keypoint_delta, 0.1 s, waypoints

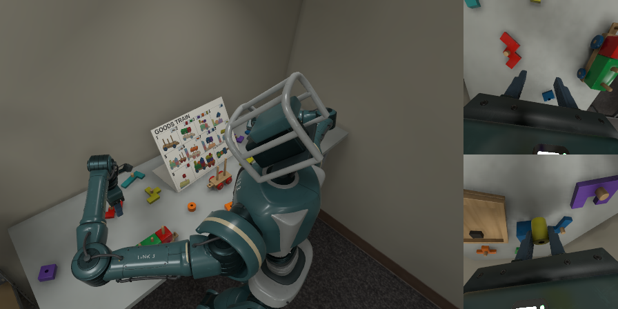R 213 868 1173, 17 83 53, -95 0 30, 28. L -352 806 595, 0 100 0, 67 0 -74, 56. Base. Camera 938, 5 66 75, 100 -8 0

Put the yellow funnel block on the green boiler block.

R498496498492500503508500497 L499501500 B500500500
